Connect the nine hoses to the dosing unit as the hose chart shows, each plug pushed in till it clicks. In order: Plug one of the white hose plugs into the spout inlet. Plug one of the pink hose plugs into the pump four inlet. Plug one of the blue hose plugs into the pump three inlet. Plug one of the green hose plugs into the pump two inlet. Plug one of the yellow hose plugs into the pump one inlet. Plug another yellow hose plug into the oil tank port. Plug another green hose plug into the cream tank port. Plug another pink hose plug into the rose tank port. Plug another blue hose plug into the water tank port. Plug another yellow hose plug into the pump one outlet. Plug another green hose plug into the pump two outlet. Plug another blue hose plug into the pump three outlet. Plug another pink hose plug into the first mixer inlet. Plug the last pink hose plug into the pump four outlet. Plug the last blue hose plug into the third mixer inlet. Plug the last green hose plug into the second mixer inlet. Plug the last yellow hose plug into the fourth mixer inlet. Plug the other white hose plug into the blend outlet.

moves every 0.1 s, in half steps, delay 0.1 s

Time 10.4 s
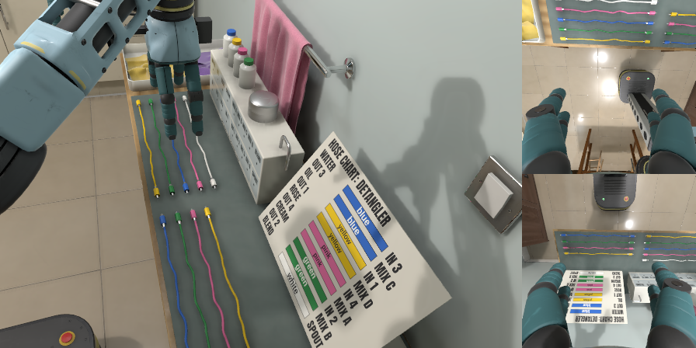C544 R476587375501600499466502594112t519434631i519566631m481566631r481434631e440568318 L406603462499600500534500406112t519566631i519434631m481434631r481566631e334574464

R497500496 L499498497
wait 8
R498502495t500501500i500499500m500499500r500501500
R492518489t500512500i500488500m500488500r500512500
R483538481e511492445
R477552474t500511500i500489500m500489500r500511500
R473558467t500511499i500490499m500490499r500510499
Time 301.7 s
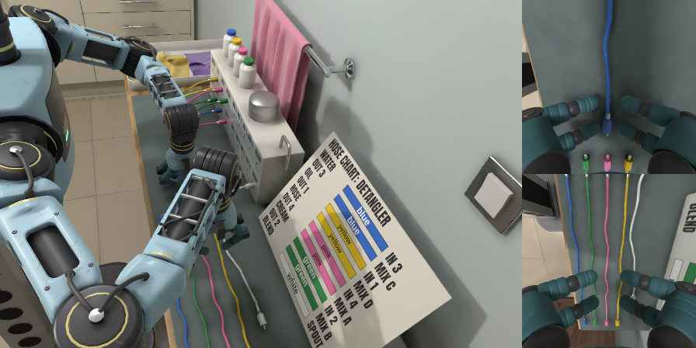C544 R493671372499600499594501534024t519480609i519520609m481520609r481480609e466616299 L469699439500600501594500535023t519520609i519480609m481480609r481520609e428643503

L497514501
L497512501
L498508499
L498506499
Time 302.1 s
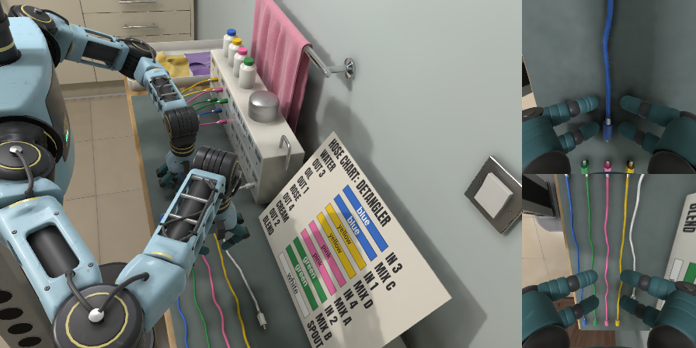C544 R493671372499600499594501534024t519480609i519520609m481520609r481480609e466616299 L469701439500600501594500535023t519520609i519480609m481480609r481520609e427644503

L498504499
L497504501
hold
L497504501
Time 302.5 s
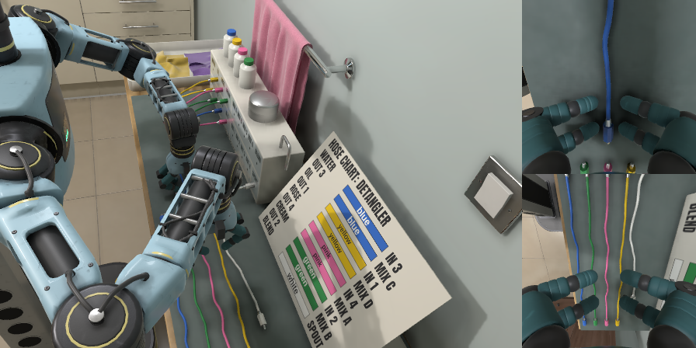C544 R493671372499600499594501534024t519480609i519520609m481520609r481480609e466616299 L469702439500600501594500535023t519520609i519480609m481480609r481520609e427644503

hold
L497504501
L497500501
Lt500499500
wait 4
Lt500495500i500505500m500505500r500495500
hold
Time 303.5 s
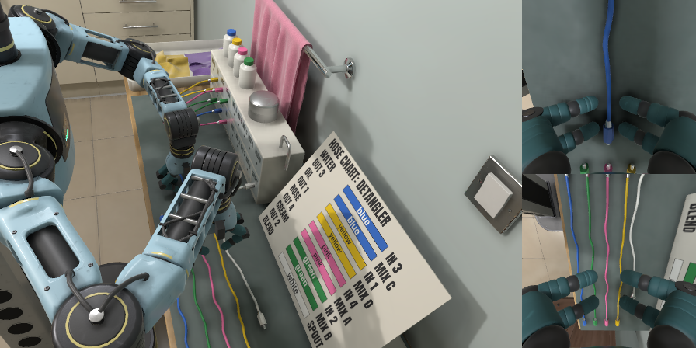C544 R493671372499600499594501534024t519480609i519520609m481520609r481480609e466616299 L469702439500600500594500535023t519519609i519480609m481480609r481520609e427644503

Lt500495500i500505500r500495500
Lt500495500i500505500m500505500r500495500
Lt500495500i500505500m500505500r500495500
Lt500495500i500505500r500495500
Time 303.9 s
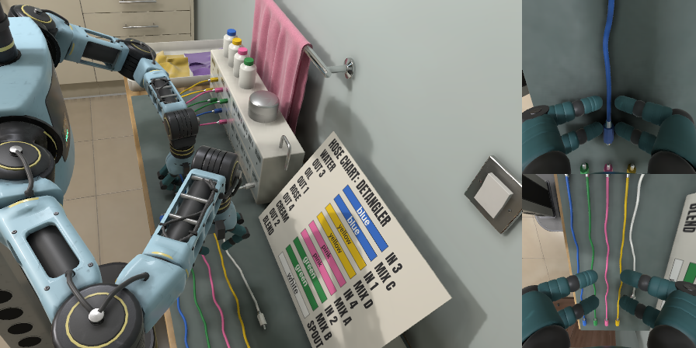C544 R493671372499600499594501534024t519480609i519520609m481520609r481480609e466616299 L469702439500600501594500535011t519513609i519486609m481485609r481515609e427644503

L497500501t500495500i500505500m500499500r500501500
Lt500495500i500505500r500501500
Lt500495500i500505500
Lt500494499i500505499
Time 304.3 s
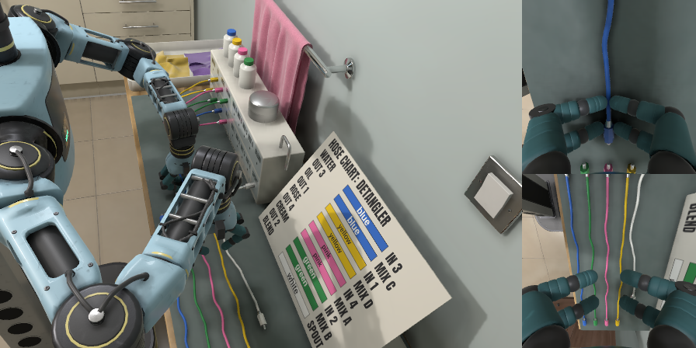C544 R493671372499600499594501534024t519480609i519520609m481520609r481480609e466616299 L469702439500600500594500535001t519508610i519490610m481486609r481514609e427644503

L497502501t500498498i500503498m500503499r500497499
Lt500497496i500506495m500506497r500494497
L497502501
Lt500496497i500506496
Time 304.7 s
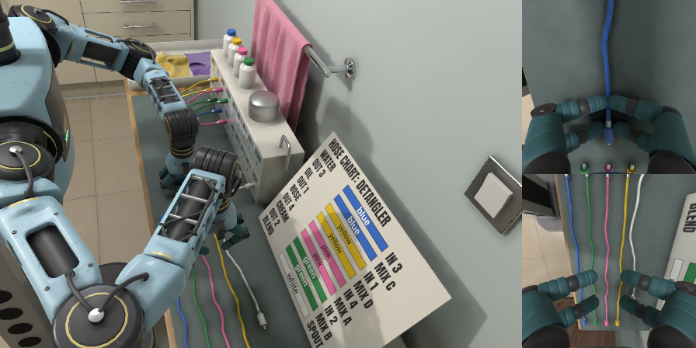C544 R493671372499600499594501534024t519480609i519520609m481520609r481480609e466616299 L469702439500600501594500535000t519507610i519491610m481487609r481513609e427644503

Li500505497
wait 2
L499490502i500506496m500505497r500495497
L498482504t500495497i500507496m500506497r500494497
L498474504
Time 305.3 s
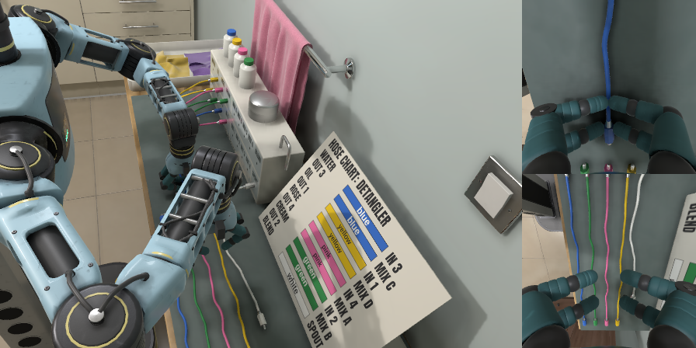C544 R493671372499600499594501534024t519480609i519520609m481520609r481480609e466616299 L469702439500600501594500535000t519507609i519491609m481487608r481512609e427644503

L496472505
L496472505r500494496
L495472506500498500500i500507495
L497470512500494500500
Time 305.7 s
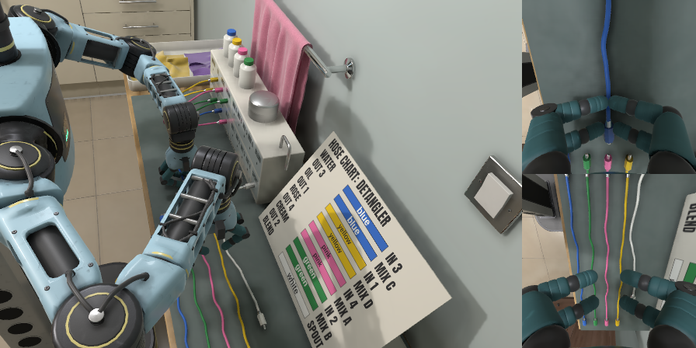C544 R493671372499600499594501534024t519480609i519520609m481520609r481480609e466616299 L468698440500600501594500535000t519506610i519492609m481487609r481512609e427643504

L494468517500490500500
L492464525500486500500
L491462533500482500500
L487460540499476502500
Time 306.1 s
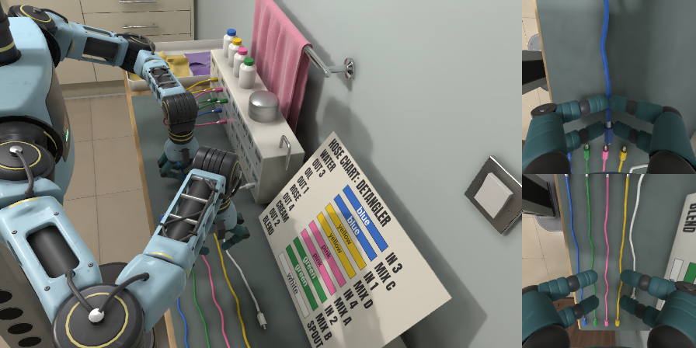C544 R493671372499600499594501534024t519480609i519520609m481520609r481480609e466616299 L468692442500600500592500539000t519506610i519492609m481487609r481512609e426641506

L486460549497470501500
L486462553498468499500
L484464557500466500500
L485466555500466500500
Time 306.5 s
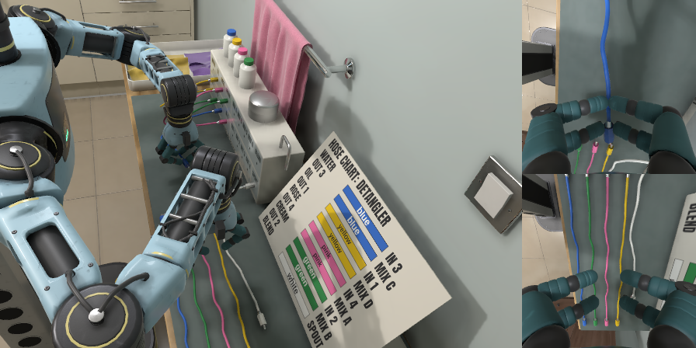C544 R493671372499600499594501534024t519480609i519520609m481520609r481480609e466616299 L466685450500600499584500554000t519506610i519492609m481487609r481512609e422638512

L487466556500466500500
L487466556502464501500
L485464559501462503500
L484466561501460503500
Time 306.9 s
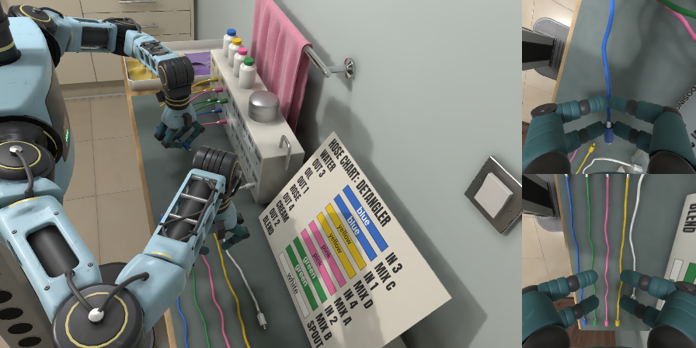C544 R493671372499600499594501534024t519480609i519520609m481520609r481480609e466616299 L464680460501600499572500570000t519506610i519492609m481488609r481512609e415635518

L485468564500458500500
L486470566500458500500
L487470569500456500500
L485476573502456501500
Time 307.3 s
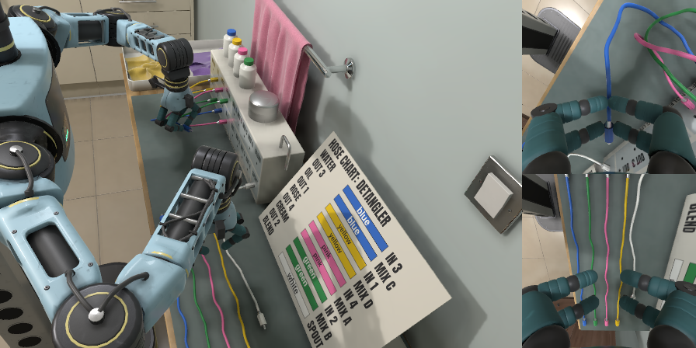C544 R493671372499600499594501534024t519480609i519520609m481520609r481480609e466616299 L462674470501600499552500585000t519506610i519492609m481488609r481512609e408632523

L483484578502456501500
L480490584502456501500
L480492588500454500500
L480496592500454500500
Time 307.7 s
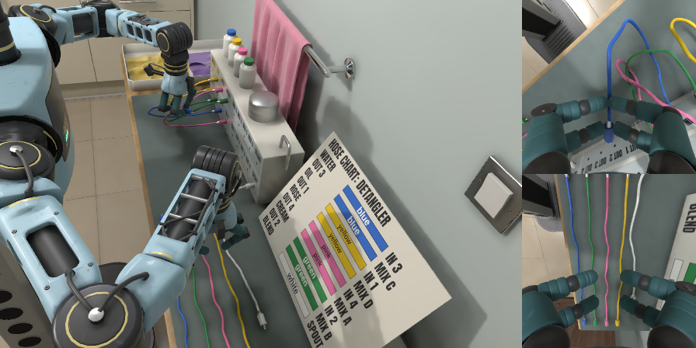C544 R493671372499600499594501534024t519480609i519520609m481520609r481480609e466616299 L459671484501600500528500596000t519506610i519492609m481488609r481512609e398628528

L480496597500454500500
L478498596502456501500
L481496595502458501500
L484498590502464501500
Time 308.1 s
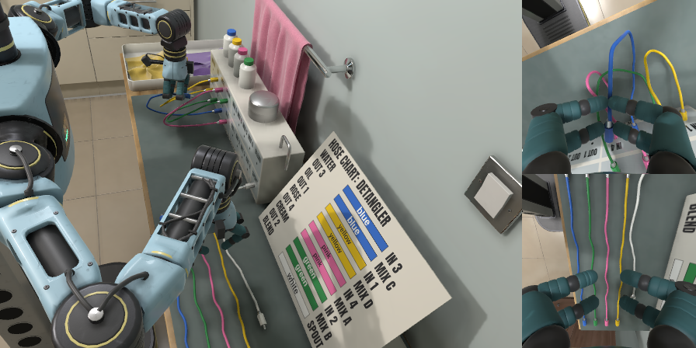C544 R493671372499600499594501534024t519480609i519520609m481520609r481480609e466616299 L456670500501600499501501600000t519506610i519492609m481488609r481512609e386624530

L487498587500470500500
L491500584500476500500
L492500581503480499500
L496504578503484499500
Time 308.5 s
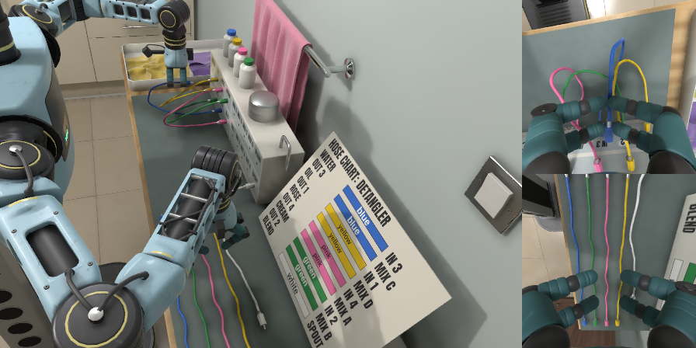C544 R493671372499600499594501534024t519480609i519520609m481520609r481480609e466616299 L454670515500600499482501598000t519506610i519492609m481488609r481512609e379620531

L497508576503488499500
L500512569501490498500
L506512561501492498500
L512510548
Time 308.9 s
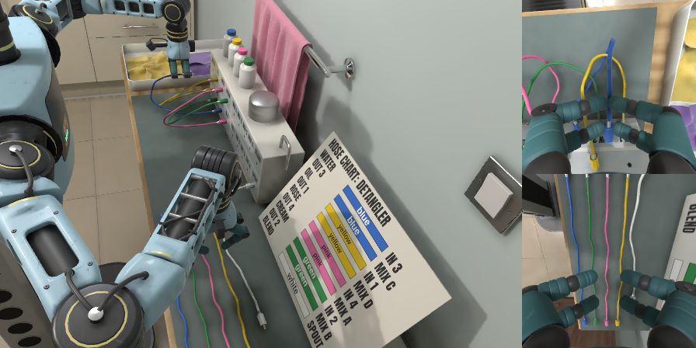C544 R493671372499600499594501534024t519480609i519520609m481520609r481480609e466616299 L453671529501600499474501597000t519506610i519492609m481488609r481512609e377619531

L518508537502496501500
L522504524
L524500516
L526498510
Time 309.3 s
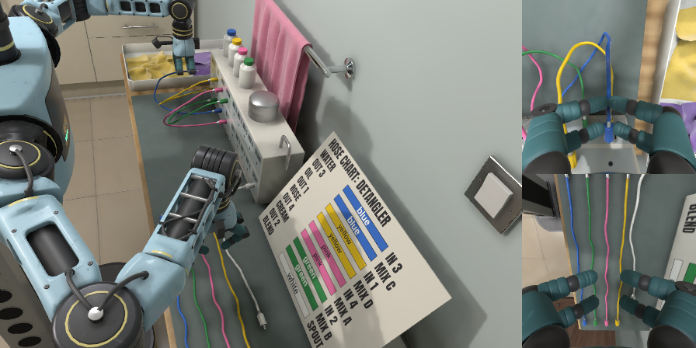C544 R493671372499600499594501534024t519480609i519520609m481520609r481480609e466616299 L456673536500600499471501596000t519506610i519492609m481488609r481512609e380621531

L527498508
L529498509e532504498
L528498507
L520498505
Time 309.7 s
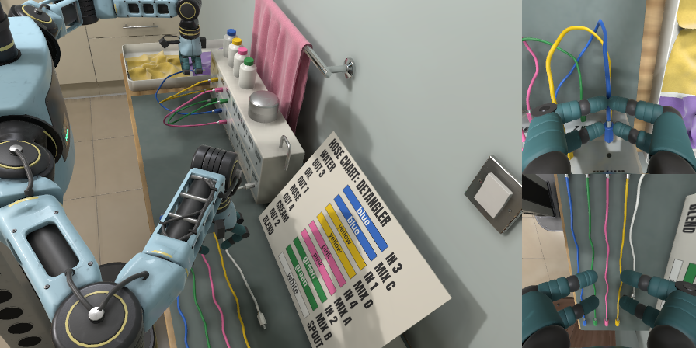C544 R493671372499600499594501534024t519480609i519520609m481520609r481480609e466616299 L461673538500600499471501596000t519506610i519492609m481488609r481512609e385623531

hold
hold
hold
L498498499501500498500
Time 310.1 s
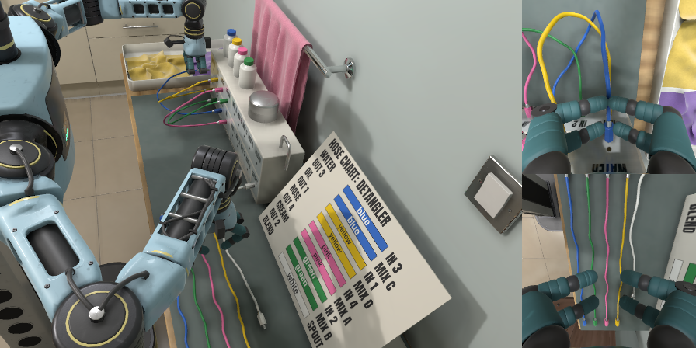C544 R493671372499600499594501534024t519480609i519520609m481520609r481480609e466616299 L464673539500600500471500596000t519506610i519492609m481488609r481512609e388623530

hold
hold
hold
hold
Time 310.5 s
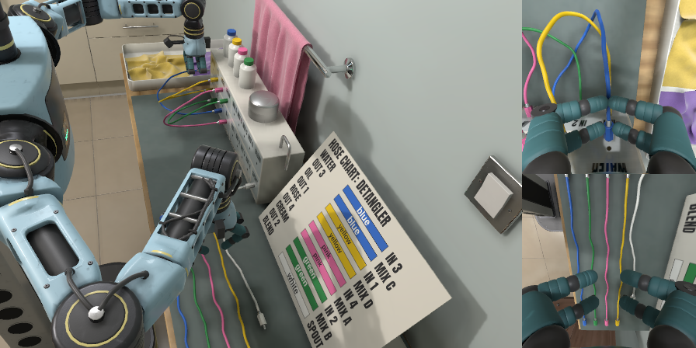C544 R493671372499600499594501534024t519480609i519520609m481520609r481480609e466616299 L464673539501600500471500596000t519506610i519492609m481488608r481512609e387623530

hold
hold
L503500499
L506500501t500496497i500506497m500501500r500499500
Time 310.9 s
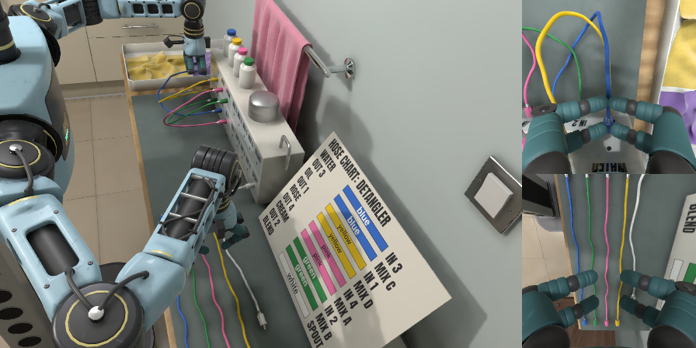C544 R493671372499600499594501534024t519480609i519520609m481520609r481480609e466616299 L464673539501600500471500596000t519506610i519492609m481491607r481508606e387623530

L508500502i500507496
L510498503t500495497m500501500r500499500
L508498502t500495496i500508495m500502499r500498499
L508498502t500494496
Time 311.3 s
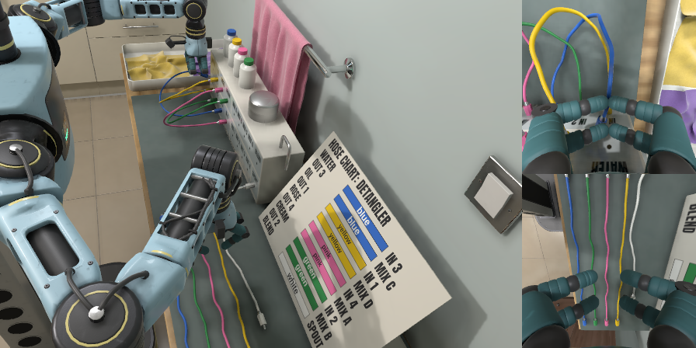C544 R493671372499600499594501534024t519480609i519520609m481520609r481480609e466616299 L465673539501600500471500596000t519506610i519492609m481492606r481507606e389623530

L506498501
L504498502
L502498501
L502498501
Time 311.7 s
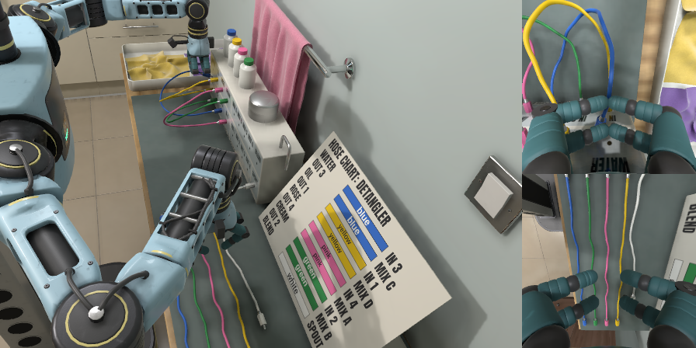C544 R493671372499600499594501534024t519480609i519520609m481520609r481480609e466616299 L467673540501600500471500596000t519506610i519492609m481493606r481507606e391623530

hold
L502500501
L502500501
L503498499
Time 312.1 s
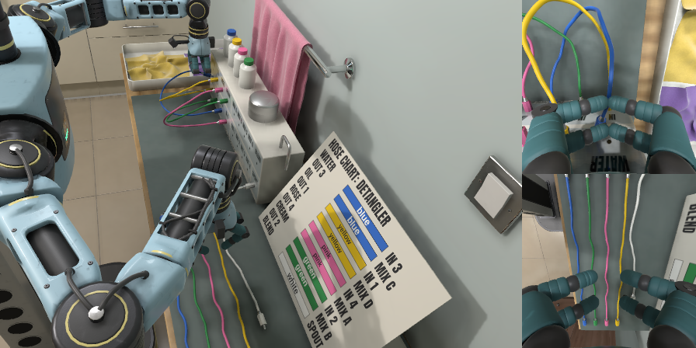C544 R493671372499600499594501534024t519480609i519520609m481520609r481480609e466616299 L467673540501600500471500596000t519506610i519492609m481493606r481507606e391624530

hold
L501498498
hold
L502500501
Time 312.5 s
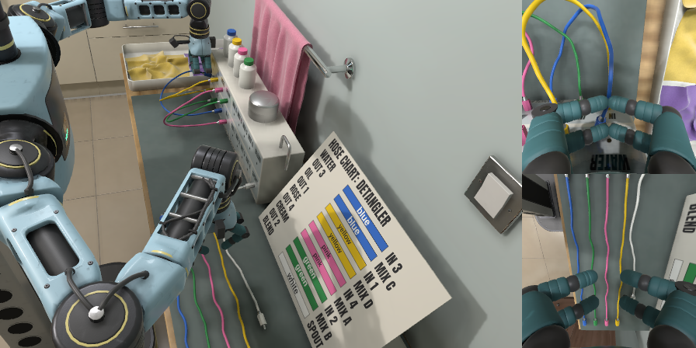C544 R493671372499600499594501534024t519480609i519520609m481520609r481480609e466616299 L468673540501600500471500596000t519506610i519492609m481493606r481507606e392624530

L502498501
L503498499
L503498499
hold
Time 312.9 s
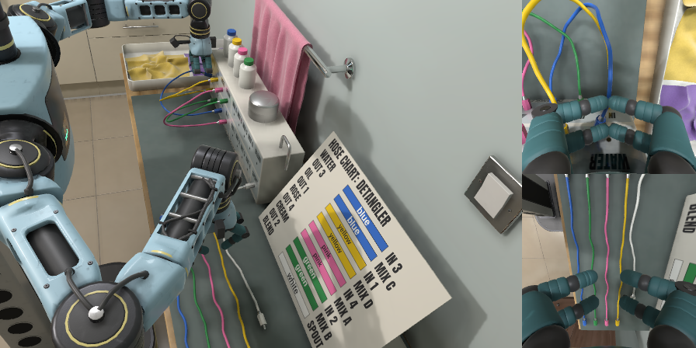C544 R493671372499600499594501534024t519480609i519520609m481520609r481480609e466616299 L468673540501600500471500596000t519506610i519492609m481493606r481507606e392624530

L504500500
hold
L504498500
hold
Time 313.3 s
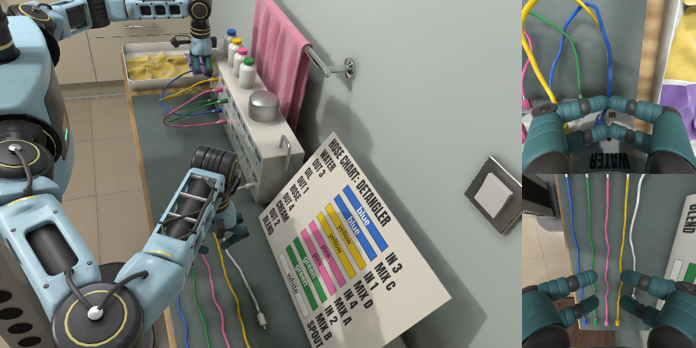C544 R493671372499600499594501534024t519480609i519520609m481520609r481480609e466616299 L469673540501600500471500596000t519506610i519492609m481493606r481507606e393624529

L504498500
L499500497
L499500497
hold
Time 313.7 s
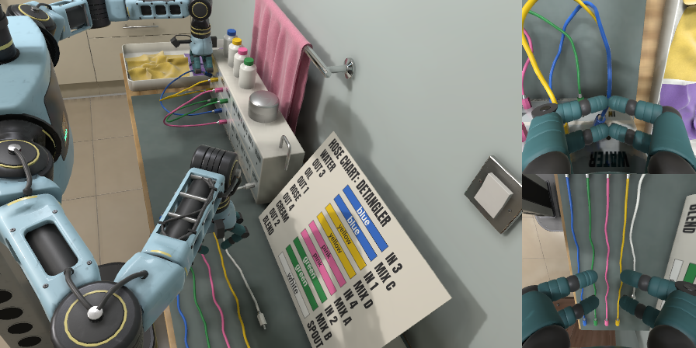C544 R493671372499600499594501534024t519480609i519520609m481520609r481480609e466616299 L469673541501600500471500596000t519506610i519492609m481493606r481507606e393624529

hold
hold
hold
hold
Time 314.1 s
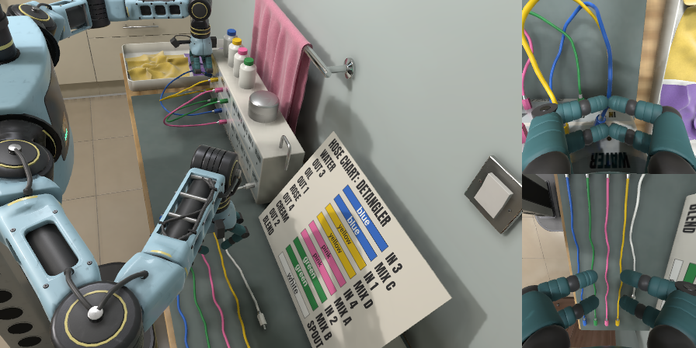C544 R493671372499600499594501534024t519480609i519520609m481520609r481480609e466616299 L469673540501600500471500596000t519506610i519492609m481493606r481507606e393624529

hold
hold
hold
hold
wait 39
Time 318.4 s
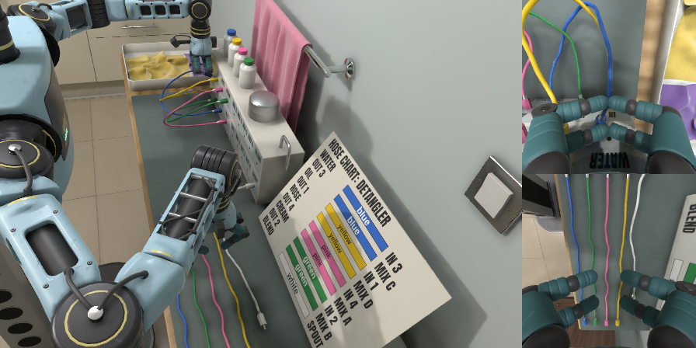C544 R493671372499600499594501534024t519480609i519520609m481520609r481480609e466616299 L469673540501600500471500596000t519506610i519492609m481493606r481507606e393624529

hold
hold
hold
hold
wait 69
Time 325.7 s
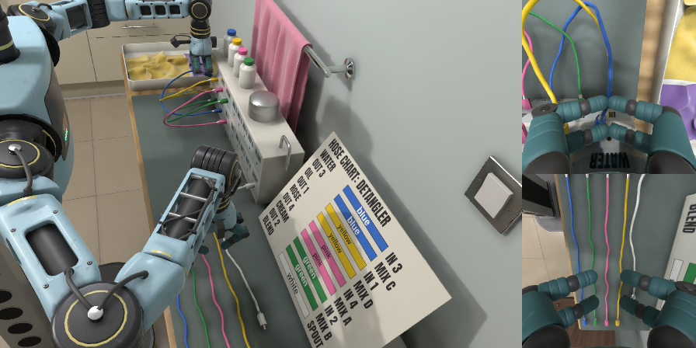C544 R493671372499600499594501534024t519480609i519520609m481520609r481480609e466616299 L469673540501600500471500596000t519506610i519492609m481493606r481507606e393624529

hold
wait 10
L491498496
L483498494
L473498492
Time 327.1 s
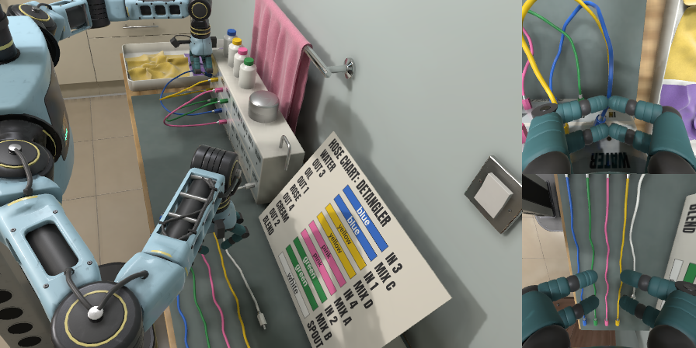C544 R493671372499600499594501534024t519480609i519520609m481520609r481480609e466616299 L468673540501600500471500596000t519506610i519492609m481493606r481507606e392624529

L468496489499500502500
L463496489
L461496488
L459498485499502502500
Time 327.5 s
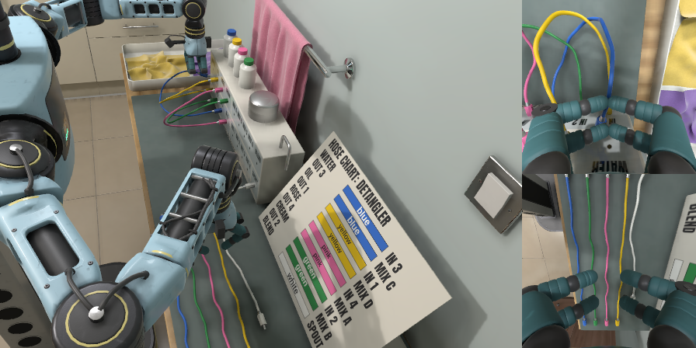C544 R493671372499600499594501534024t519480609i519520609m481520609r481480609e466616299 L464673539501600500471500596000t519506610i519492609m481493606r481507606e387623530

L454498480499506502500
L452500470499512502500
L450502461500520500500
L450506452500530500500
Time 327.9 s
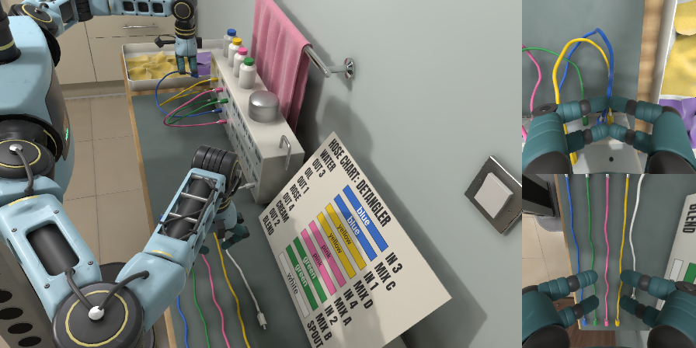C544 R493671372499600499594501534024t519480609i519520609m481520609r481480609e466616299 L456673536500600500474500597000t519506610i519492609m481493606r481507606e380620531

L450508443499538502500
L451512436497544501500
L454514434497546501500
L460516435497546501500
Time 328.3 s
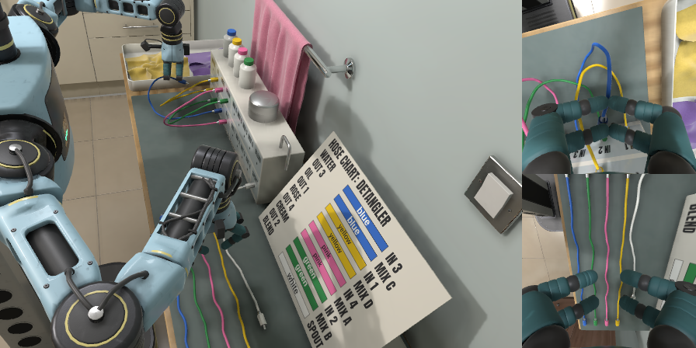C544 R493671372499600499594501534024t519480609i519520609m481520609r481480609e466616299 L448674527501600501494499600000t519506610i519492609m481493606r481507606e372616531

L466520437499544502500
L471522440499544502500
L473526441499544502500
L477526442499544502500
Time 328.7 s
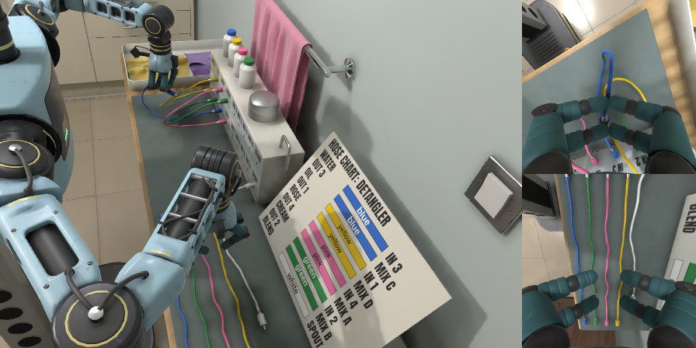C544 R493671372499600499594501534024t519480609i519520609m481520609r481480609e466616299 L442677516500600500520500598000t519506610i519492609m481493606r481507606e368614530

L480528444499542502500
L484530446499540502500
L487532447499538502500
L492532452499534502500
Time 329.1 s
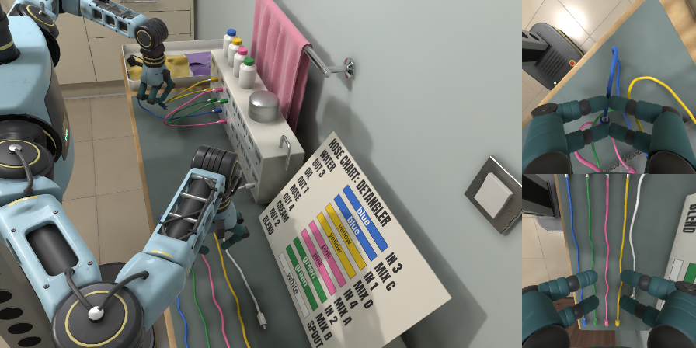C544 R493671372499600499594501534024t519480609i519520609m481520609r481480609e466616299 L439682506499600500544500590000t519506610i519492609m481493606r481507606e368615530

L493530455500532500500
L496530458500528500500
L496532458500524500500
L499532464500520500500
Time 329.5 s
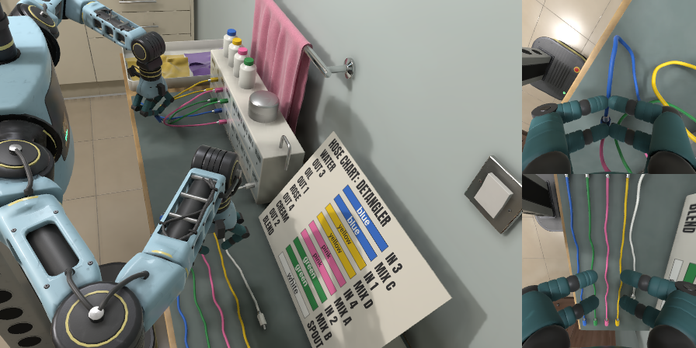C544 R493671372499600499594501534024t519480609i519520609m481520609r481480609e466616299 L438688498499600501561500579000t519506610i519492609m481493606r481507606e371619530

L499532469500518500500
L500528471498516499500
L501526474498514499500
L501524479500512500500
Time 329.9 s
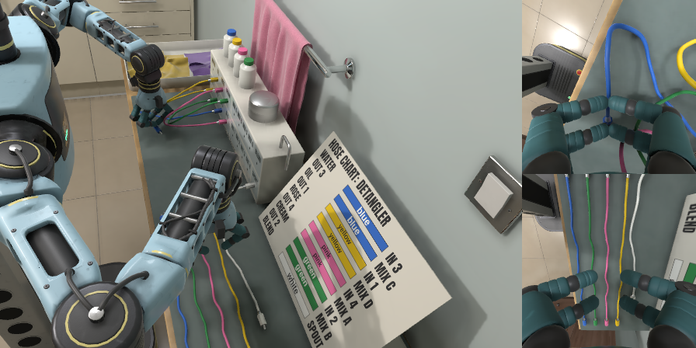C544 R493671372499600499594501534024t519480609i519520609m481520609r481480609e466616299 L438693493498600501570501572000t519506610i519492609m481493606r481507606e374624530

L501522480500510500500
L500514487
L499506493501504498500
hold
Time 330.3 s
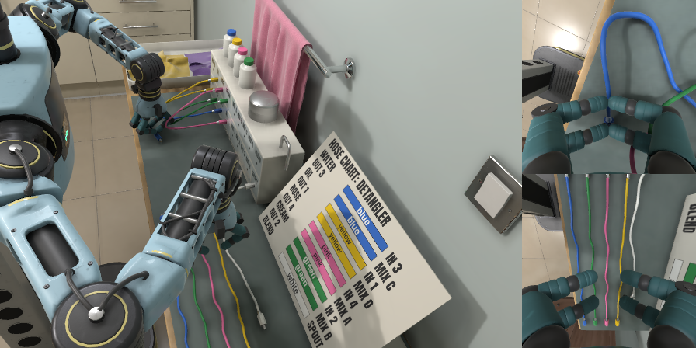C544 R493671372499600499594501534024t519480609i519520609m481520609r481480609e466616299 L439697489498600501574501567000t519506610i519492609m481493606r481507606e376627529

L498500499
hold
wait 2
L500504500
L500506500
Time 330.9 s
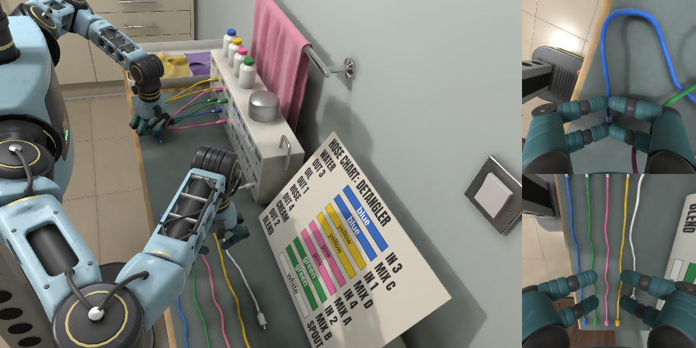C544 R493671372499600499594501534024t519480609i519520609m481520609r481480609e466616299 L439698489499600501575500567000t519506610i519492609m481493606r481507606e376627529

L499508502
hold
hold
L498502499
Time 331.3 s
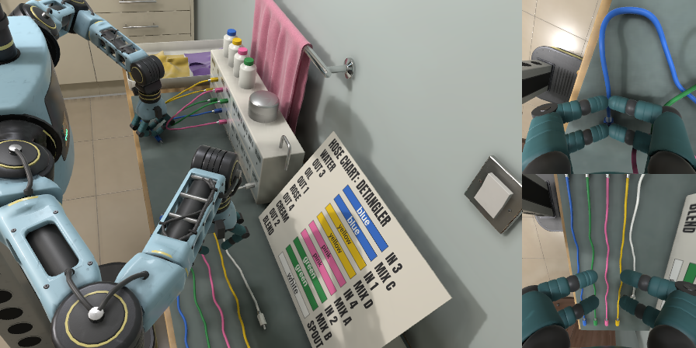C544 R493671372499600499594501534024t519480609i519520609m481520609r481480609e466616299 L439699489499600501575500567000t519506610i519492609m481493606r481507606e377627529

hold
hold
hold
hold
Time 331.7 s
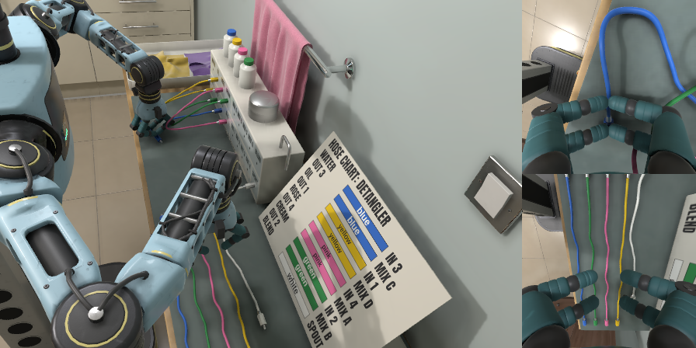C544 R493671372499600499594501534024t519480609i519520609m481520609r481480609e466616299 L439699489499600501575500567000t519506610i519492609m481493606r481507605e376627529

Lt500496496i500506495m500500501r500500501
Lt500503498i500499498m500495502r500505502
Lt500509499i500491499m500489503r500511503
Lt500512499i500489500m500488503r500512503
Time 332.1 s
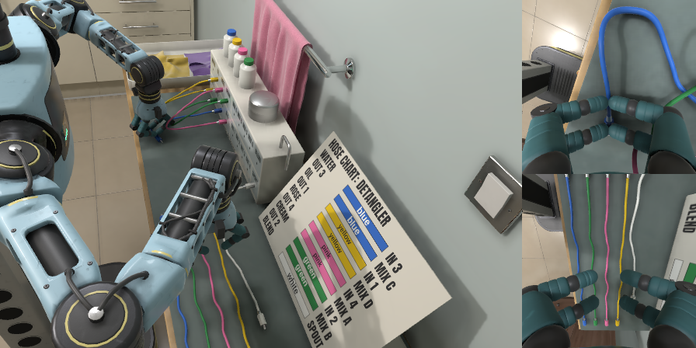C544 R493671372499600499594501534024t519480609i519520609m481520609r481480609e466616299 L439699489499600501575500567001t519508609i519491609m481491607r481508606e376627529

Lt500511500i500489500r500511502
Li500494500r500506501
Lt500502501i500498500r500502501
hold
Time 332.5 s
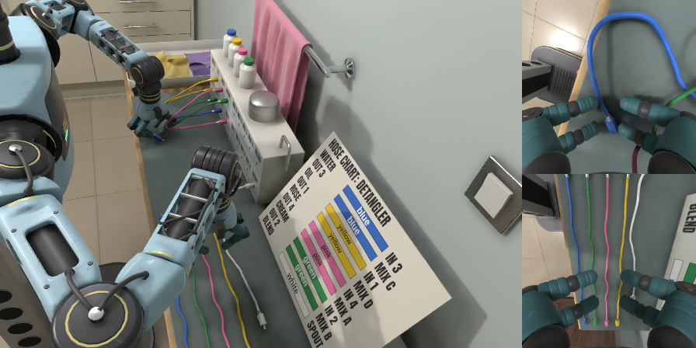C544 R493671372499600499594501534024t519480609i519520609m481520609r481480609e466616299 L439699489499600501575500567024t519520609i519480609m481481609r481520609e377628529

hold
hold
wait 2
L499498497500486500500
L497498496500474500500
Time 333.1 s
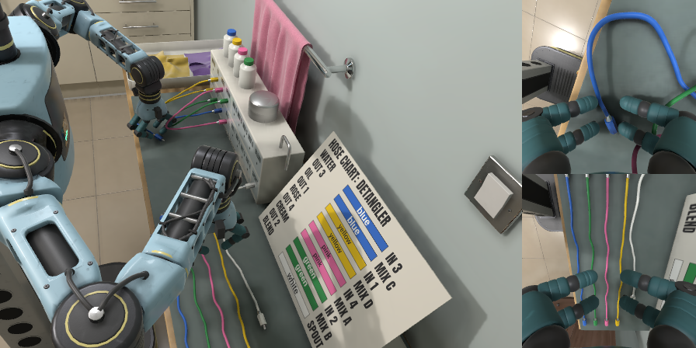C544 R493671372499600499594501534024t519480609i519520609m481520609r481480609e466616299 L439699489499600501575500567023t519520609i519480609m481481609r481520609e377628529

L495498496500464500500
L495498496498462499500
L495498496498460499500
L495498496500460500500
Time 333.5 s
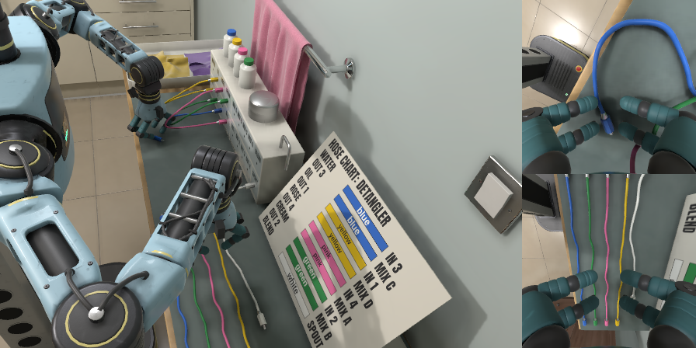C544 R493671372499600499594501534024t519480609i519520609m481520609r481480609e466616299 L438699489499600501562500579023t519520610i519480609m481481609r481520609e376628529

L495496496500460500500
L495496496500464500500
L495498497500474500500
L496498498
